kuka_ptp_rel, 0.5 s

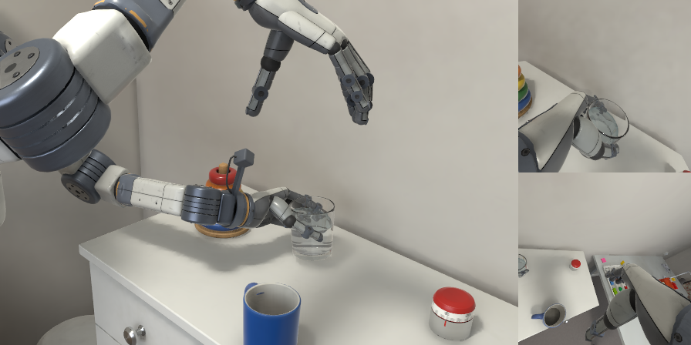R joints 108 25 -68 80 -110 99 -130, 525 -80 1180, 0 0 -100, 100 0 0, 96, tips 15 -12 123, 21 106 124, 4 106 125, -13 107 122, -28 104 102. L joints 23 23 -38 94 -34 -69 148, 589 199 880, 89 -18 -41, -20 -98 0, 63, tips 15 -7 124, 20 -85 125, 4 -86 125, -13 -87 122, -28 -82 109. Torso joints 555. Camera 459 -736 1383, 2 92 -40, 100 -1 3

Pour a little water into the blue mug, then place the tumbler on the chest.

R: PTP_REL {A1 0.06, A2 -0.05, A3 0.01, A4 -0.10, A5 0.02, A6 0.03, A7 -0.05}
L: PTP_REL {A1 1.58, A2 9.26, A3 -0.97, A4 12.81, A5 16.26, A6 6.56, A7 -11.72}
L: GRIP(48.4)
